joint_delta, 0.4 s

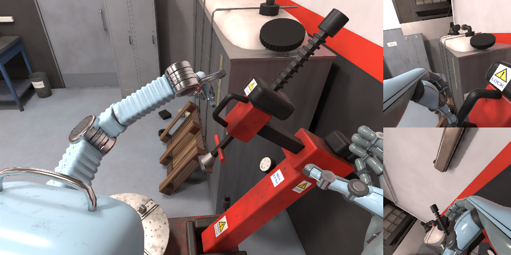R joints 43 62 25 139 -114 73 -48, 401 -161 1758, 25 96 15, 97 -25 0, 108, tips 16 23 126, 25 155 127, 7 155 127, -11 156 122, -28 156 103. L joints 77 57 -36 89 42 -94 90, 659 255 1575, 34 -35 -87, -71 -71 1, 44, tips 16 -59 127, 25 -119 127, 6 -119 127, -11 -120 122, -28 -123 106. Torso joints 730. Camera 51 -168 2012, 61 51 -60, 64 -77 0

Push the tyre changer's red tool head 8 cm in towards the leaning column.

R499499502498503499497500 L507444471450459526511501t500500500i500500500m500500500r500500500l500500500
